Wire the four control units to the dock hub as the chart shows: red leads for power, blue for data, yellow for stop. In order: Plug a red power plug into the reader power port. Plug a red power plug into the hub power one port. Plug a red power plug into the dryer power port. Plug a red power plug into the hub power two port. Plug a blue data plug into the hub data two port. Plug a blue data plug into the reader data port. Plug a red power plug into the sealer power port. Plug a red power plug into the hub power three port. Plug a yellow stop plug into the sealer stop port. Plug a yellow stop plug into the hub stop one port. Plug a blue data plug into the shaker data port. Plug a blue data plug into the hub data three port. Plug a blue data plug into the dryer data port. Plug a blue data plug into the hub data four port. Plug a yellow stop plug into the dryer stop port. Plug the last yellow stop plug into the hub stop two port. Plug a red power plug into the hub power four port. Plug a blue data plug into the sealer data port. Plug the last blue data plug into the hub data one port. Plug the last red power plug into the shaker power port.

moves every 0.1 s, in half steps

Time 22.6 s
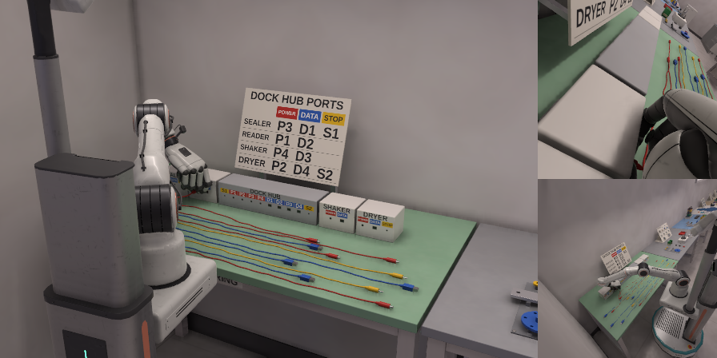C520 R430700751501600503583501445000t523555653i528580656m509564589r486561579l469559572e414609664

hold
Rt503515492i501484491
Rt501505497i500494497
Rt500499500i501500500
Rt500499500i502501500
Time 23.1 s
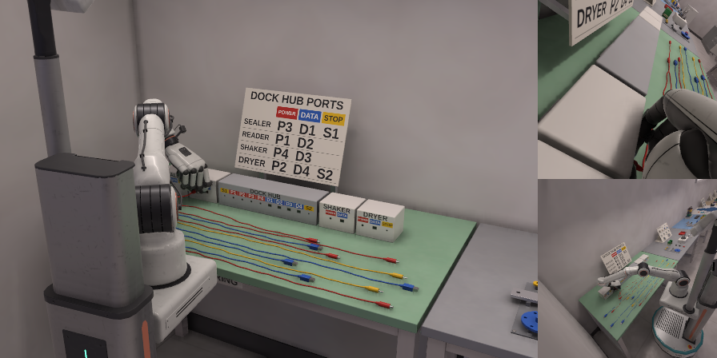C520 R430699751501600503584501445000t523553653i527581656m509564589r486561579l469559572e414609664

Rt500499500i501502500
Rt500498499i500502499
Rt500497500i500502500
Ri500502500
Ri500501500m500499503r500499502l500499502
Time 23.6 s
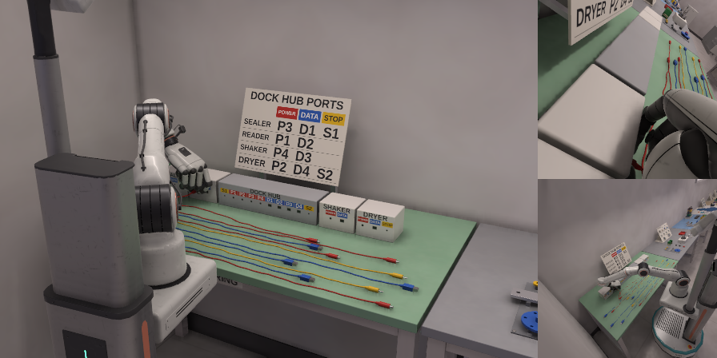C520 R429699751501600503584501445003t523550653i528585656m509564589r486561579l469559572e414609664

R499498494t501498500i499501500m500499508r500496504l500500504
R495498489t501498501i498501501m500499508r500497508l500499505
R492496483m500500509r500499506l501497508
R488492475m500499508r500500504
R481480468i499500500m500499506r500500503l501499503
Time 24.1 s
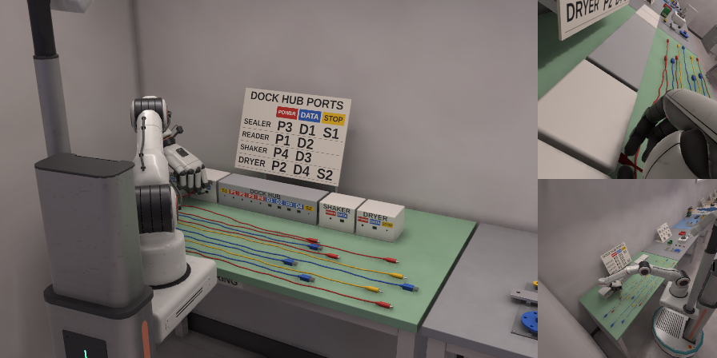C520 R427699747501600503584501445005t524548654i526586657m509562603r486557588l469556582e413605662

R478470461m500500503r500500503l501500502
R482456452m500500502r500500503l501500502
R492450447497502501500r500500503
R517454446497508501500r500500503l500499501
R544466445497516498500
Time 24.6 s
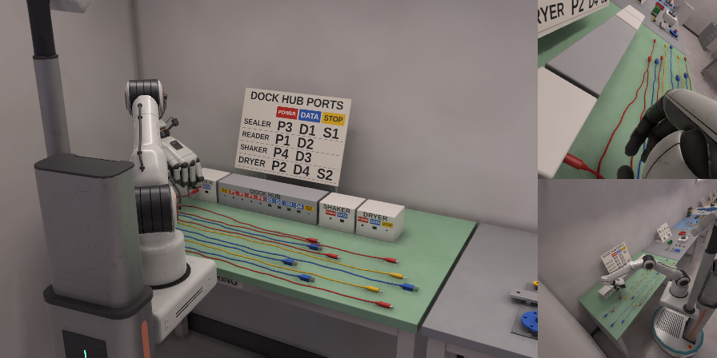C520 R426688734501600503582501442005t524548654i525586657m509562605r486557593l469555584e413589652

R572478443497526498500
R589488439496532499500
R595496438496536499500
R596498437494538498500
R597498438494538498500
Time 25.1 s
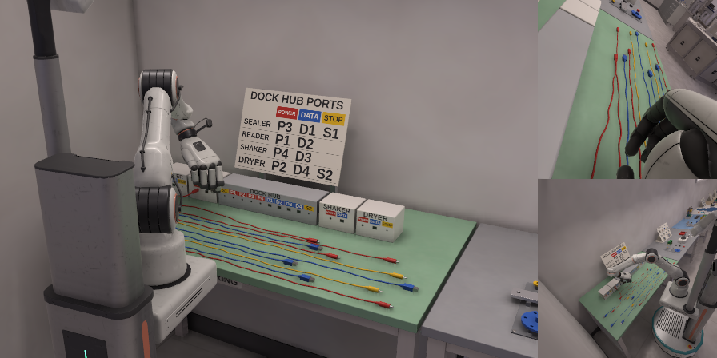C520 R450686718502600500560499420005t524548654i525586657m509562605r486557593l469555584e424581647

R597500438497538498500
R597500438497538498500
R598498436494538498500
R598498436494538498500
R597500438496538499500
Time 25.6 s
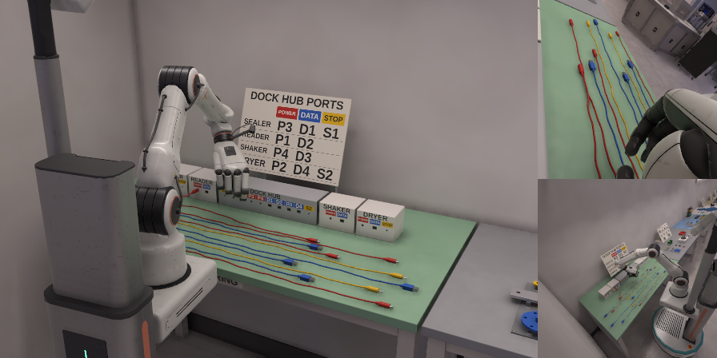C520 R476686702502600497529496404005t524548654i525586657m509562605r486557593l469555584e438579643

R596500439496538499500
R597498438496538499500
R597498438496538499500
R595498438496536499500
R595502438496536499500
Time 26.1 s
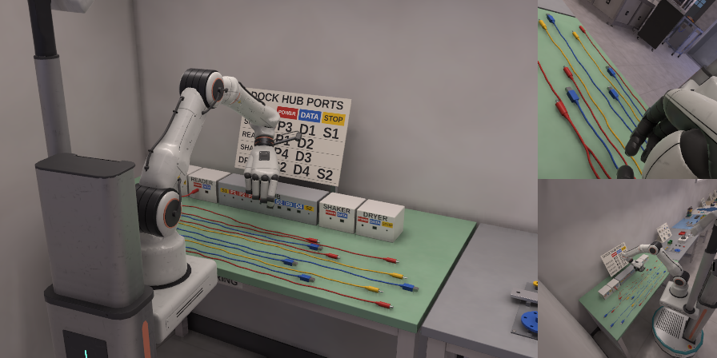C520 R502686685500600493494493400005t524548654i525586657m509562605r486557593l469555584e454580640

R593506440497536498500
R586514444498536499500
R577524450497536501500
R565534457497534501500
R553540464497530501500
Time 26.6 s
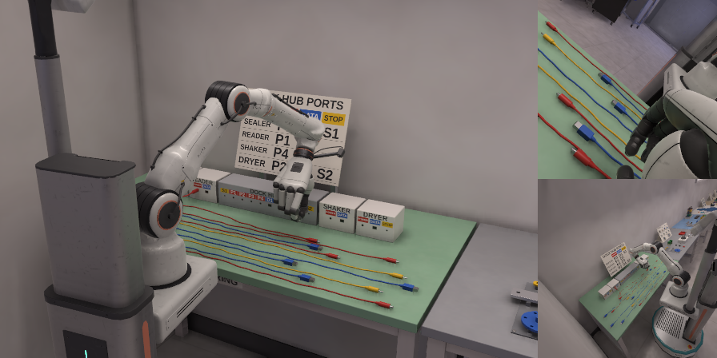C520 R523692672496600491461490408005t524548654i525586657m509562605r486557593l469555584e471589638

R534532475498520499500
R520520485499512497500
R509506494501506498500
R501500498
hold
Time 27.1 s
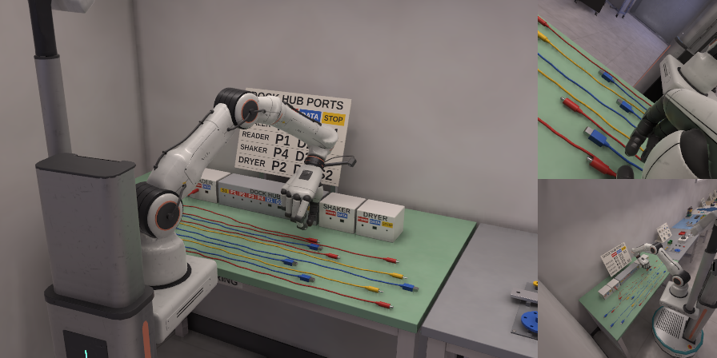C520 R527696669495600491453490412005t524548654i525586657m509562605r486557593l469555584e477593637

hold
hold
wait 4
R501504498
R506510494497498501500
R511520491
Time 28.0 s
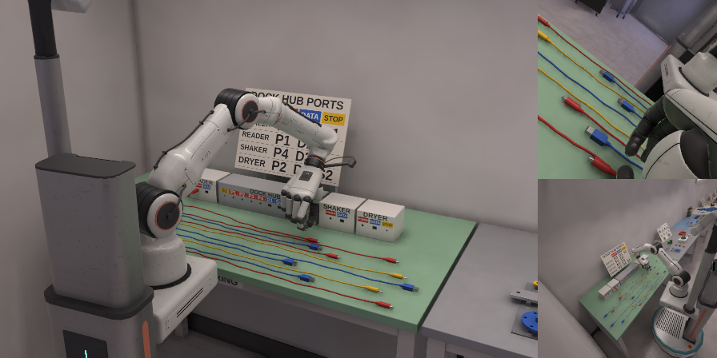C520 R528698669495599490454489412005t524548654i525586657m509562605r486557593l469555584e477594638

R515528488496498502500
R515530488
R511528491
R504522493498500499500
R501518498
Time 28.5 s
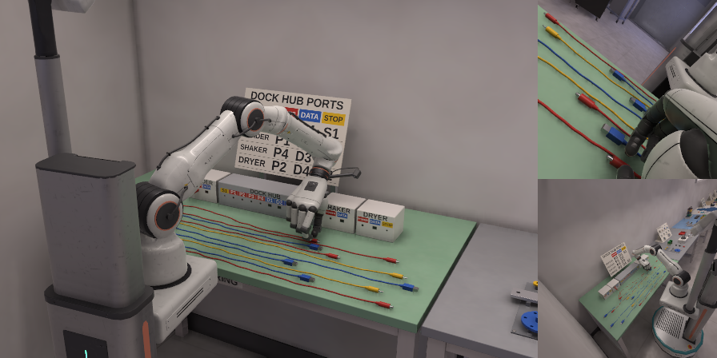C520 R531705666494599488455486412005t524548654i525586657m509562605r486557593l469555584e481600639

R500512500
R498508499
hold
hold
R498502499
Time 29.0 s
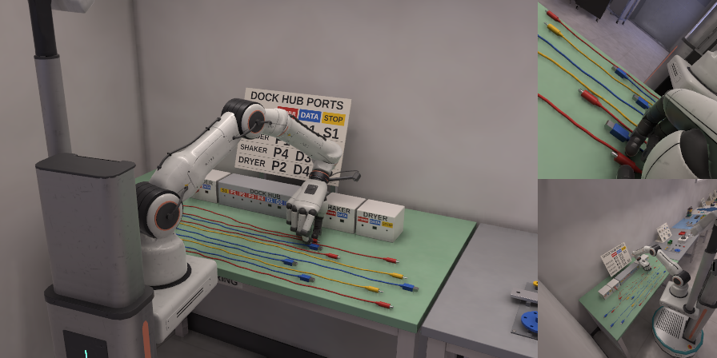C520 R531708667495599488455487412004t524548654i525586657m509562605r486557593l469555584e481601640

R498504499t500499501
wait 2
Rt500503501i501495500
hold
Rt500503501i500495500
Rt500503501i500495500
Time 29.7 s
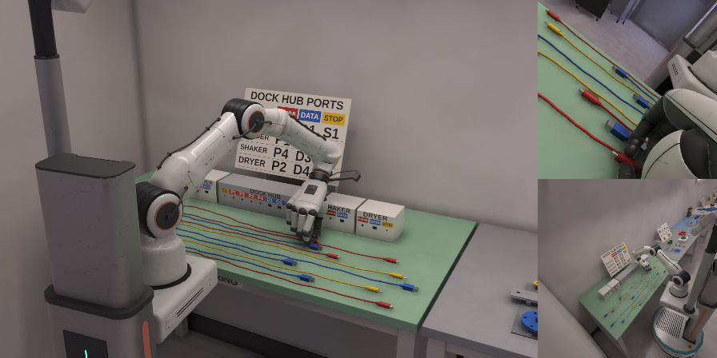C520 R531708667495599488455487412000t524551654i526582657m509562605r486557593l469555584e481601640

Rt501502499i501495498
Rt502512494i503486492m500500496r500500497l501501497
Rt503521489i505478487m500499495r500500496l501501496
Rt503523488i505476486r500500496
Ri505477486m500500495r500500496l501501496
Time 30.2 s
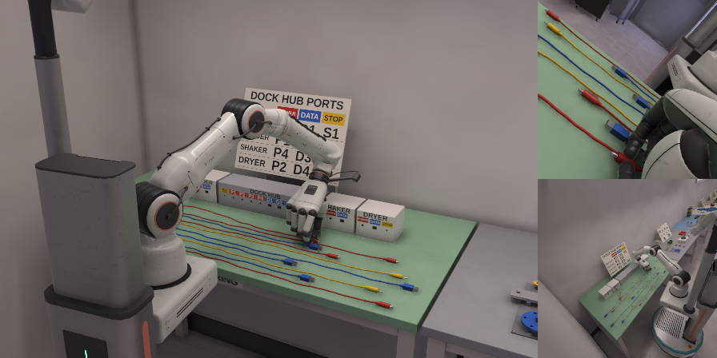C520 R531708667495599488455486412000t524553653i526579656m509561600r486557589l470556580e481601640

Rm500500495r500500496
Rm500500496r500501496l501501497
Rt504523488m500500496r500501496l500501497
Rm500500496r500501496l500501497
Rm500500496r499501496l500501497
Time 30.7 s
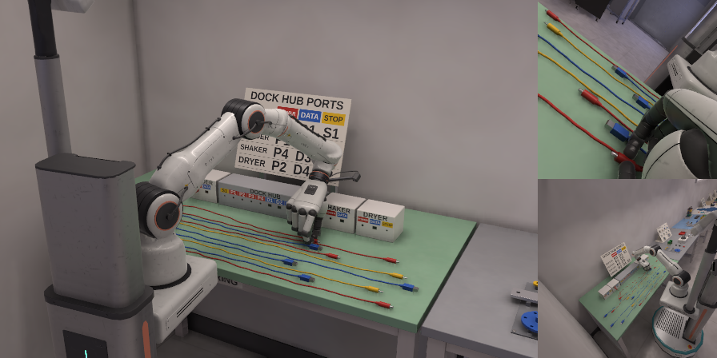C520 R531708667495599488455486412000t524553654i526579656m510561593r486558583l470558575e481601640

R498498499m500501497r499501497l500501497
R499490497
R499476497m500502498r500502498l500501499
R498462499
R498452499
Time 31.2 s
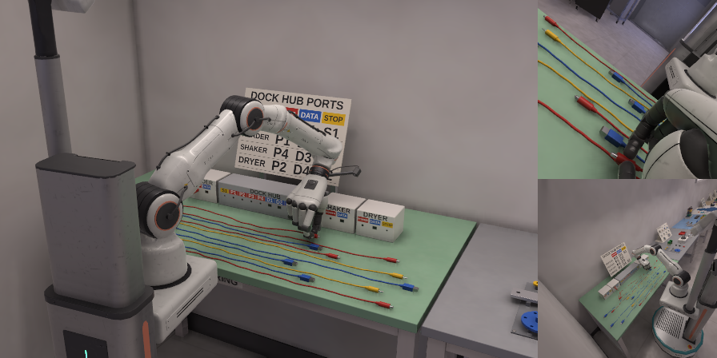C520 R531703666494599488455487412000t524553654i526579656m510563589r486560580l469560572e480599639

R498450499
R498460499
R498472499
hold
R500496500
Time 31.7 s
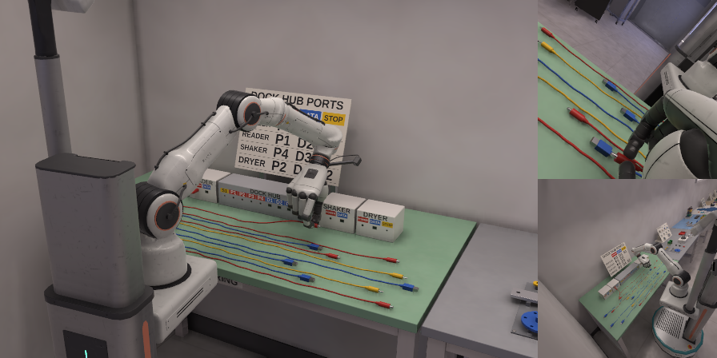C520 R531695667494599488455487412000t524553654i526579656m510564589r486560580l469560572e479595637

hold
hold
R494494498500496500500
R489486502500490500500
R480474508501482498500
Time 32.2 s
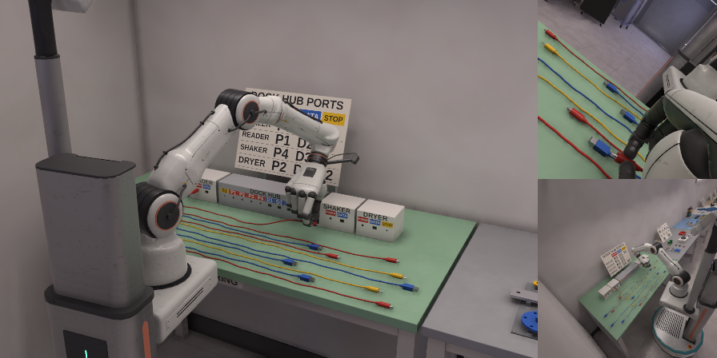C520 R530693667495599488460487410000t524553654i526579656m510564589r486560580l469560572e478594637

R475466512501474496500
R466464515500468493500
R458468520499466494500
R450476524501464496500
R445486528502462494500
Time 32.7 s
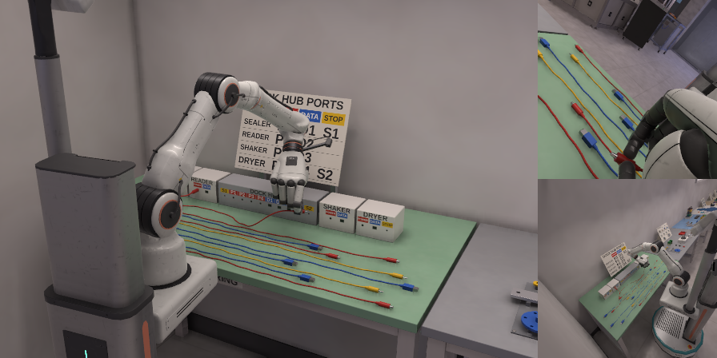C520 R519685673504599489489489401000t524553654i526579656m510564589r486560580l469560572e464583636

R442494529502464494500
R441496527502464497500
R439496529502464497500
R439498529503464495500
R439498529503464495500
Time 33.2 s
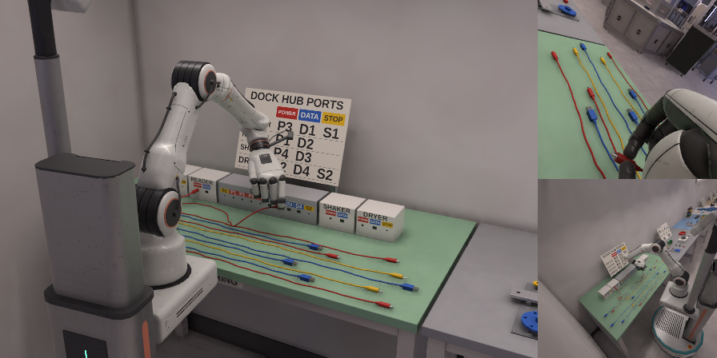C520 R505685681512599493520491402000t524553654i526579656m510564589r486560580l469560572e450574635

R439498529504464498500
R442498529504464498500
R441498527504464498500
R436498531507466497500
R431498535507468497500
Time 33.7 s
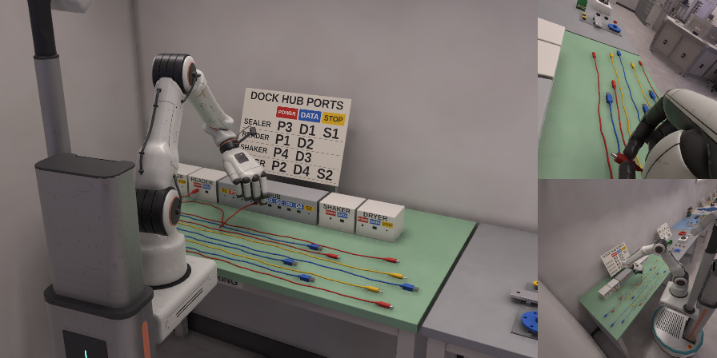C520 R487685691516599502554493416000t524553654i526579656m510564589r486560580l469560572e438569630

R423498540507468497500
R416498542508470498500
R414502541510472499500
R414508541510472499500
R424518538510472499500
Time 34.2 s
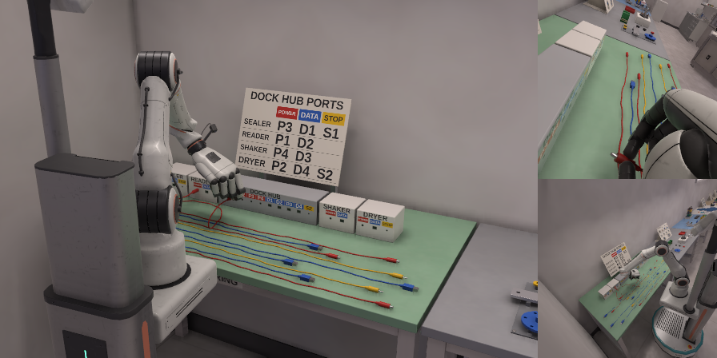C520 R464686704517597514575496434000t524553654i526579656m510564589r486560580l469560572e427567628

R434528533510472499500
R447536525509474501500
R458534520509476501500
R472526513506482502500
R486516507503490502500
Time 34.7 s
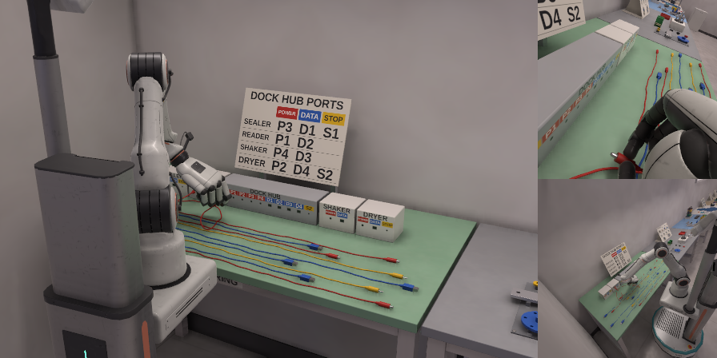C520 R452695711514596523587499450000t524553654i526579656m510564589r486560580l469560572e421568630

R494508501
hold
hold
hold
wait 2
R503498499
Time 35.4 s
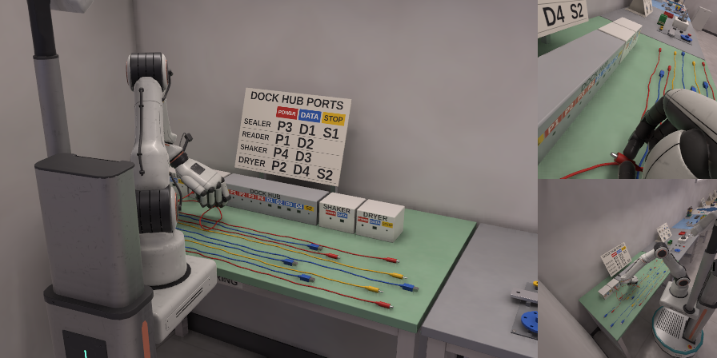C520 R452696711513596524587500451000t524553654i526579656m510564589r486560580l469560572e421568630

R504498498
R504498498
hold
hold
hold
R506500506499500502500
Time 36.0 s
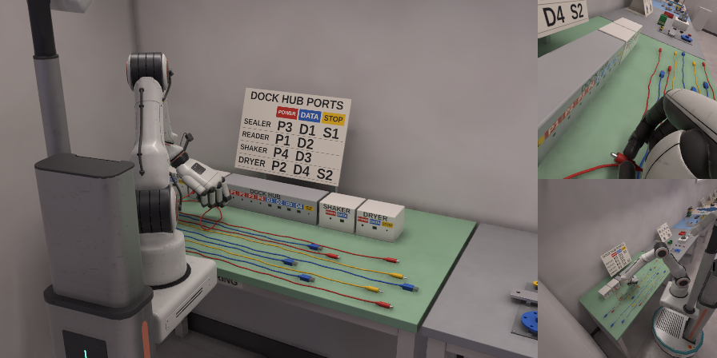C520 R452696711513596524587500451000t524553654i526579656m510564589r486560580l469560572e421568630

R512502518494502506500
R521508533484504509500
R529512543481504511500
R531514547481504511500
R529510546485504512500
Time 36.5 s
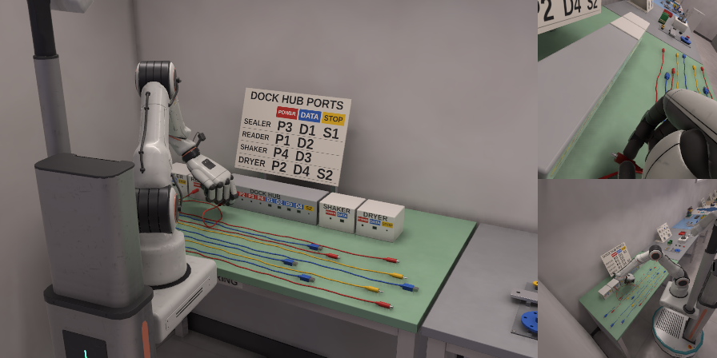C520 R457698719507599512586500449000t524553654i526579656m510564589r486560580l469560572e425576641

R521506536491504506500
R517502526496502502500
R512498518
R512496515
R511498512
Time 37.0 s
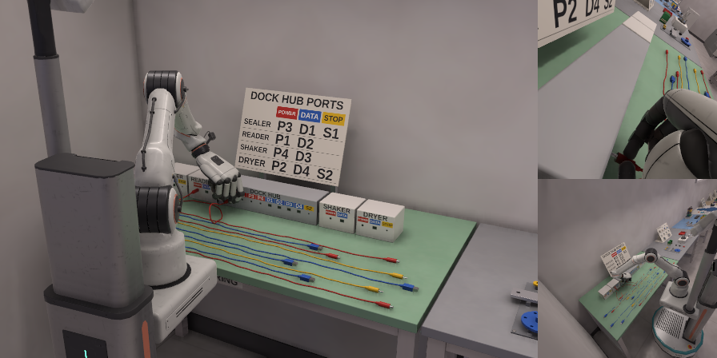C520 R461699727503600504584500447000t524553654i526579656m510564589r486560580l469560572e428583648

R509500511
R507498512
R507498512502502501500
R508498510502504501500
R508498513503504499500
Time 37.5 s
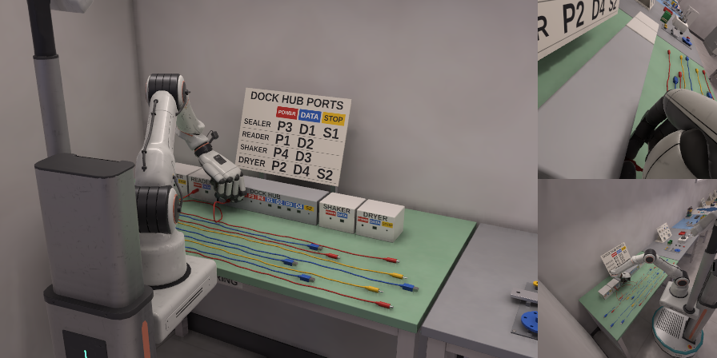C520 R463699730503600505584500445000t523554654i526579656m510564589r486560580l469560572e429585651

R509496516501504498500
R509496516500504500500
R509498516502504501500
R509498516
hold
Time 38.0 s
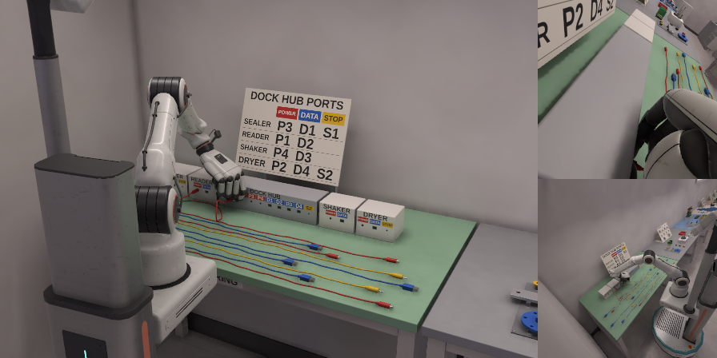C520 R464699732503600505581500442000t522554654i526579657m510564589r486560580l469560572e429588652

hold
R504498505500500500500
R502498501
R501498498
R499498494
hold
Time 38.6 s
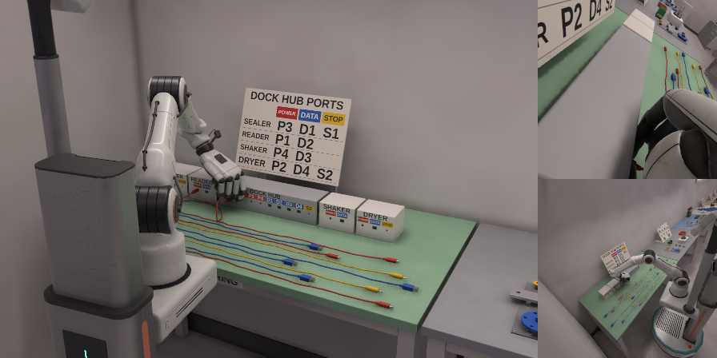C520 R464699732503600505581501442000t523554654i526579657m510564589r486560580l469560572e429587652

hold
hold
hold
R499498494
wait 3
Rt503521489i504479487r499501500
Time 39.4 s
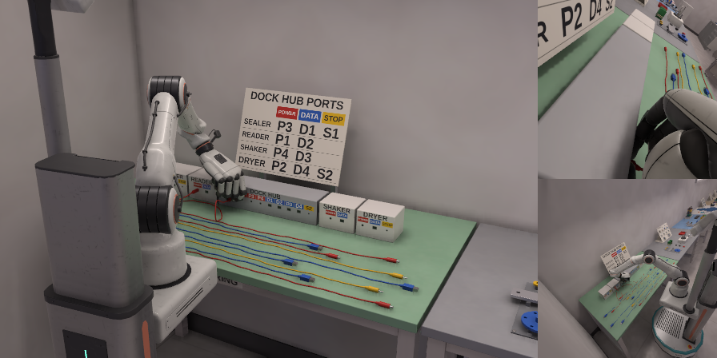C520 R464699732503600505581500442000t524554654i526579657m510564589r486560580l469560572e429587652

Rt501510496i502490495r500501500
Rt500499500i499500500r501500500
Ri499501500r500499500
Rt500498500i500502500
Rt500498499i500502499
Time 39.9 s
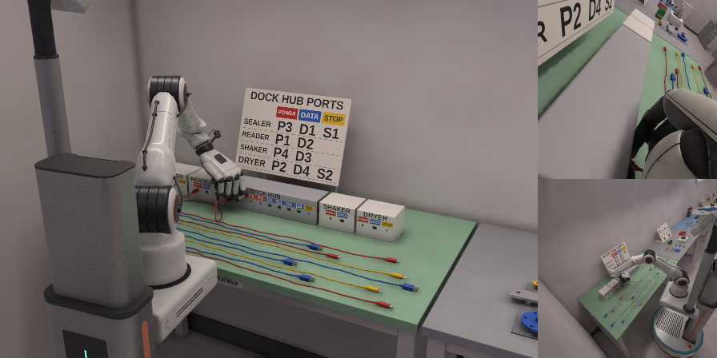C520 R463699731503600505581500442000t524552654i526581657m510564589r486560580l469560572e429587652

Rt500496499i500503499
Rt500496500i499505500m500499507r500497504l501497504
Rt500498501i499504500m500497510r500498509l500498504
Rm499498511l501498507
Rm499500508r500500504
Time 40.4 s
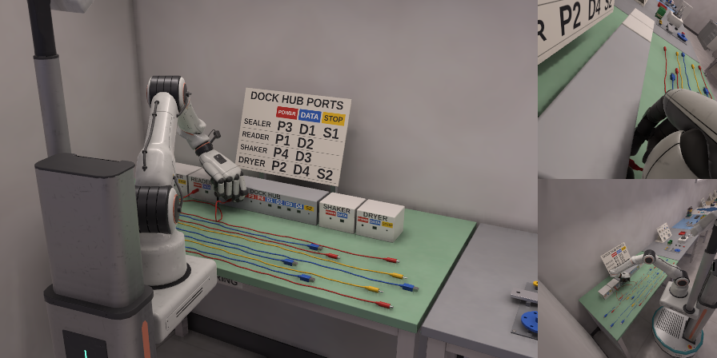C520 R463699731503600505581500442005t524548654i525586656m509561599r486557588l469557577e429587652

R499498494i500499500m500500503r500500503
R496498492i500499500m500501503r500500503l500500502
R493496486m500501503r500500503l500500502
R487494479r500500503l500500502
R481484471l500500502
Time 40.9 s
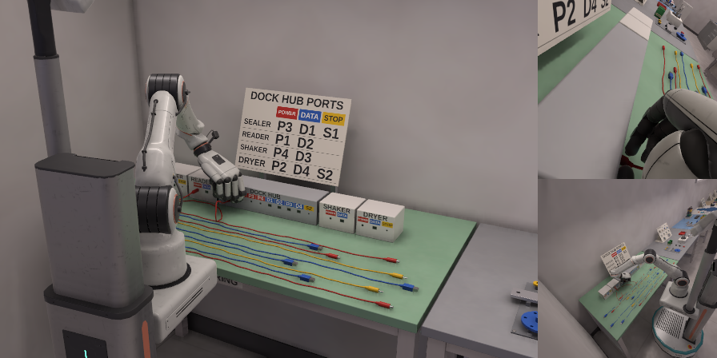C520 R462699729503600505581500442005t524548655i525586657m509562605r486557592l469556582e428585650

R476472464
R479460457r500500501l501499501
R486452449l501499501
R511454445497506501500
R538464444497512501500
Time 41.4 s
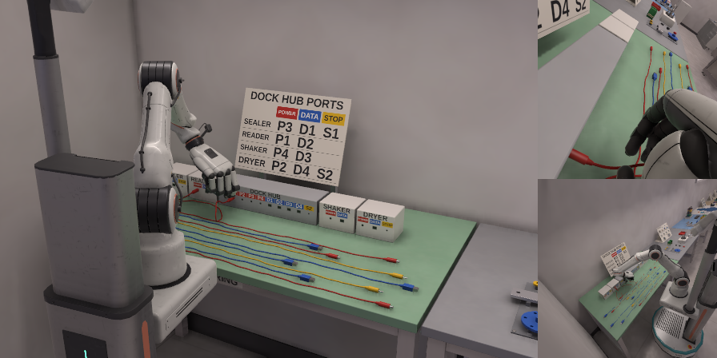C520 R458689717504600506581501441005t524548655i525586657m509562605r486557594l470556584e427574639

R565478443497518501500
R585488439497524501500
R595496438497528501500
R597498438497528501500
R596498437497528501500
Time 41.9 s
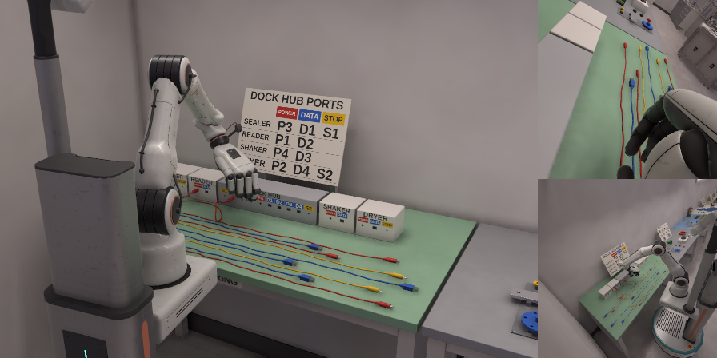C520 R477686703503600504568501427005t524548655i525586657m509562605r486557594l470555584e436570632

R597498435498530499500
R596498437498530499500
R595498438498530499500
R597500435498530499500
R596500437498530499500
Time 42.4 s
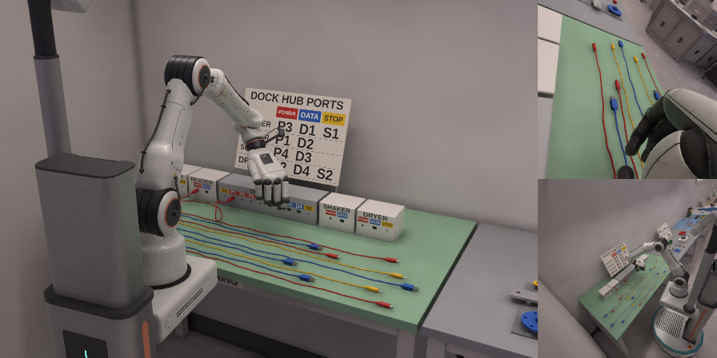C520 R506686684503600503543501410005t524548655i525586657m509562605r486557594l470555584e448570629

R595500438498530499500
R595498438498528499500
R593498437498528499500
R593498437500530500500
R593498437500530500500
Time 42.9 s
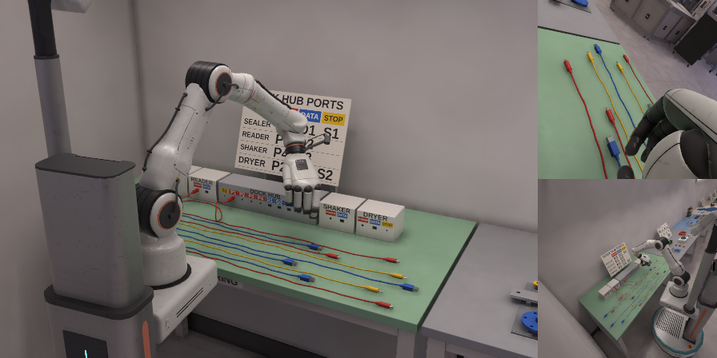C520 R532686668502600501516501401005t524548655i525586657m509562605r486557594l470555584e462574627

R595498438498528499500
R595500438498528499500
R592500439498528499500
R593500437500528500500
R593502437500528500500
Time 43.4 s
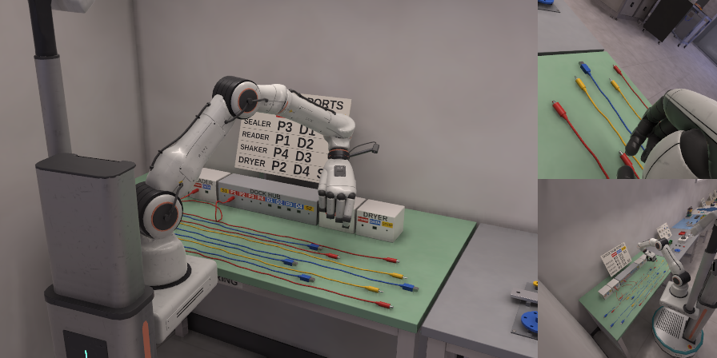C520 R557686651501600500489500401005t524548655i525586657m509562605r486557594l470555584e480585625

R588512441500530500500
R580524445499530497500
R566534455499526497500
R556540463501524498500
R539534474501518498500
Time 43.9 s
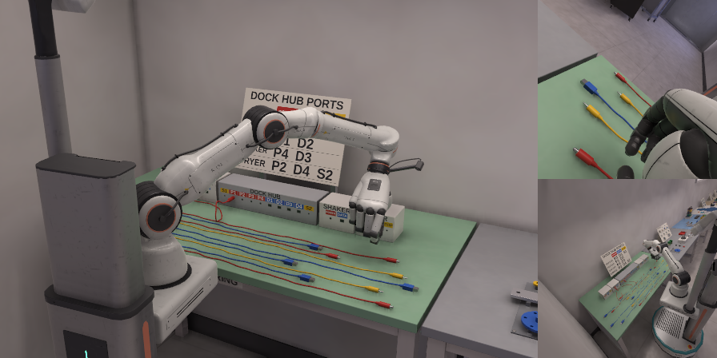C520 R578693638500600500463500407005t524548655i525586657m509562605r486557594l470555584e497605622

R524524482499512497500
R510510492499506497500
hold
hold
hold
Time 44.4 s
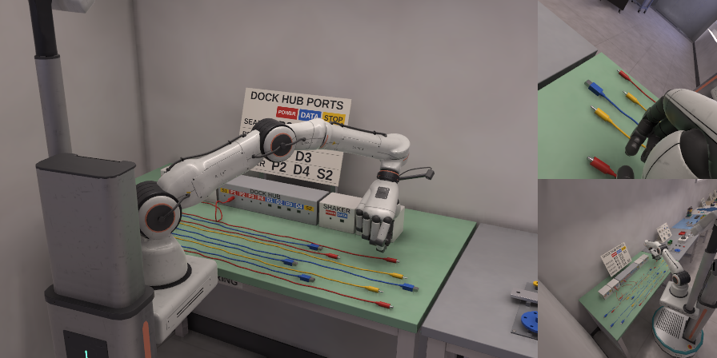C520 R581697635500600500457500410005t524548655i525586657m509562605r486557594l470555584e501611621

hold
hold
R498498503
R498496503
hold
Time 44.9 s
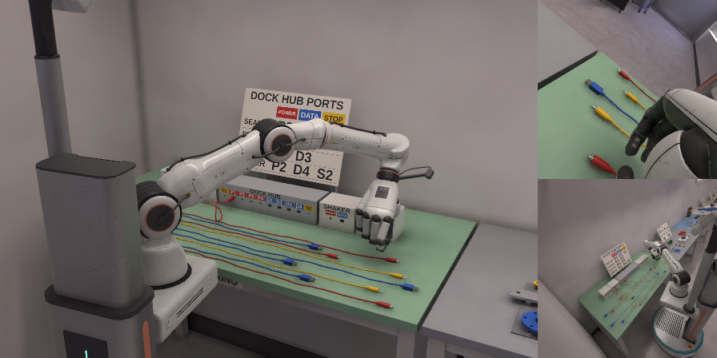C520 R582697636501600500457500410005t524548655i525586657m509562605r486557594l470555584e501611622

hold
hold
R499504497
R503510495
R510520492
R516526491
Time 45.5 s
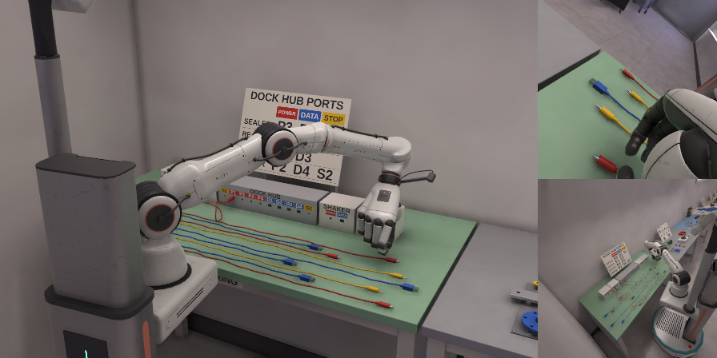C520 R583699635500600500457500410005t524548655i525586657m509562605r486557594l470555584e502614621

R516530491
R512528493
R505524496
R501518498
R498510499
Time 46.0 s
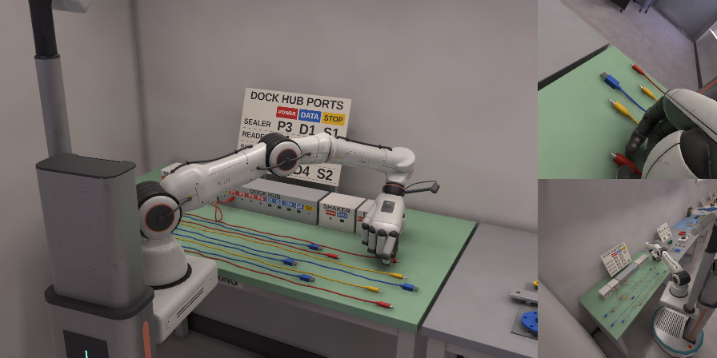C520 R586707634500600500457500410005t524548655i525586657m509562605r486557594l470555584e504621621

R498506499
hold
R498500499
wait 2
R498502499
R498506499
hold
Rt501500500
Ri500500502
hold
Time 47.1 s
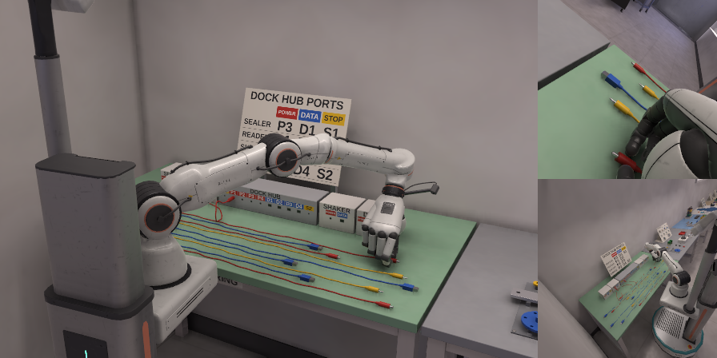C520 R586708633501600500457500410005t524548654i525586656m509562605r486557594l470555584e504621621

Rt500502500i500498501
Rt500505500i500496501
Ri500496501
Ri500496501
R496504499t500502498i500498499r500500499
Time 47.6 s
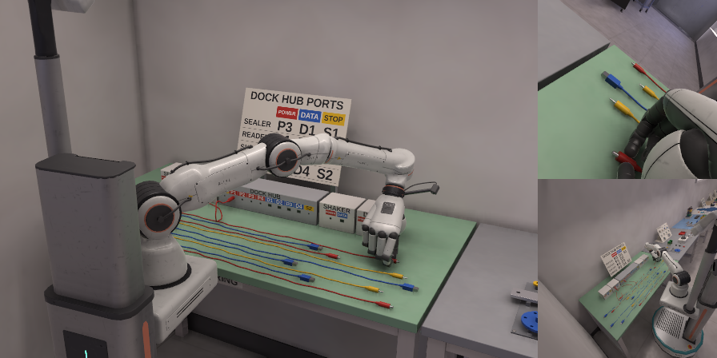C520 R586708633501600500457500410000t524552655i526582656m509562605r486557594l470555584e504621621

Rt501511494i502489495m500500496r500500496l500501497
Rt503520489i504482489l501501496
Rt503521489i504480489m500500495r500500496
Rt503522489i504480489m500500495r500500496l501501497
Rr500500496l501501497
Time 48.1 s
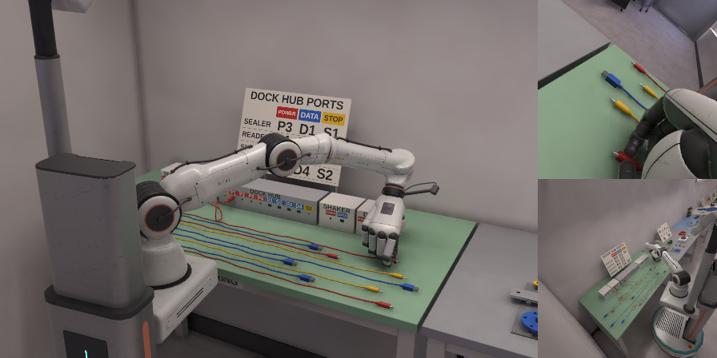C520 R586708633501600500457500410000t525554653i526580655m509562599r486557589l470557580e504621621

Rm500500496r500501496l500501497
Ri504479488m500500496r500501496l500501497
hold
Rm500500496r499501496l500501497
R496498499
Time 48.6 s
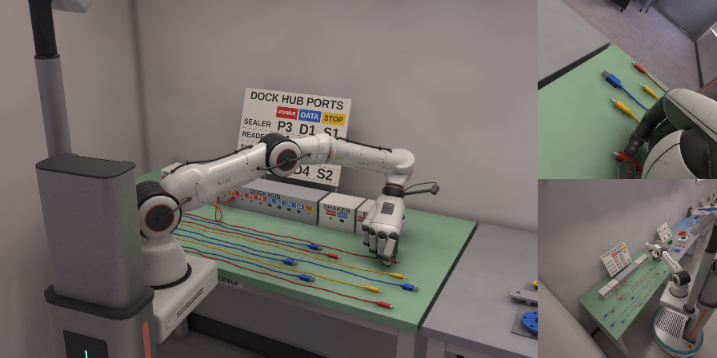C520 R586708633501600500457500410000t524554653i526580655m509562592r486558582l469559574e504621621

R496492499502498501500m500501497r499501497l500501497
R494484501500494500500
R493472503499488497500m500502498r500502498
R489464505499478494500
R484460506499470494500
